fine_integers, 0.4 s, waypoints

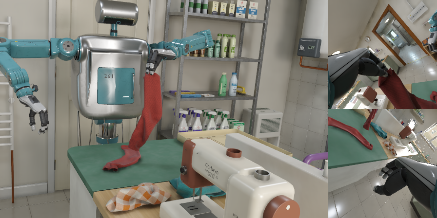R 407 -414 1002, 0 0 -100, 84 53 0, 35, tips 15 22 124, 21 72 126, 4 72 126. L 538 5 1259, 29 -48 -83, -43 71 -56, 0, tips 13 -41 126, 21 -53 126, 2 -52 126. Base. Camera 1829 -558 1417, -88 43 -21, 43 90 7
40651,-41375,100188,15150,27517,-61,3550,1495,2151,12436,2137,7167,12552,389,7233,12553,53785,536,125874,-7629,27570,-8420,0,1276,-4078,12580,2058,-5260,12604,186,-5160,12625,0,0,0

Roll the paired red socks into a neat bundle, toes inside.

40684,-41390,100184,15149,27518,-57,3537,1493,2114,12456,2125,7230,12553,380,7220,12505,55179,-3520,126387,-7999,27258,-8556,0,1896,-8060,10720,1921,-2972,11464,458,-3799,11932,-1,21,0
